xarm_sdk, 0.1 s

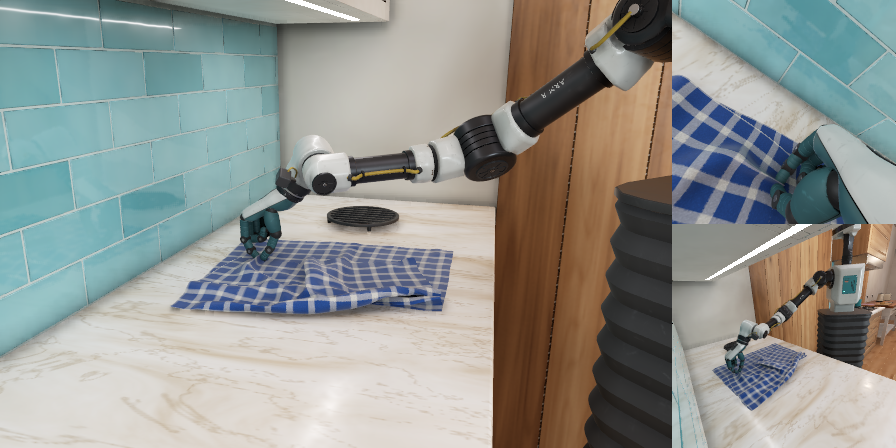R 440 -661 14, 5 5 -100, 67 -74 0, 0, tips 17 39 121, 17 54 121, 6 44 70, -10 40 62, -21 39 56. Camera 825 321 376, -47 -84 -27, -87 49 0
arm.set_servo_cartesian([440.4, -661.1, 13.9, -179.9, -4.2, 42.1])
arm.set_gripper_position(0)
arm.move_thumb(16.8, 39.1, 120.6)
arm.move_index(17.3, 53.9, 120.9)
arm.move_middle(6.4, 43.8, 69.9)
arm.move_ring(-9.5, 40.0, 61.7)
arm.move_little(-20.7, 39.4, 55.9)

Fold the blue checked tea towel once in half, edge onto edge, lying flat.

arm.set_servo_cartesian([438.1, -659.5, 14.7, -179.9, -4.1, 42.2])
arm.set_gripper_position(206)
arm.move_thumb(14.2, 19.7, 125.3)
arm.move_index(14.2, 74.6, 126.2)
arm.move_middle(6.4, 43.8, 72.8)
arm.move_ring(-9.5, 40.0, 64.6)
arm.move_little(-20.8, 38.8, 59.1)
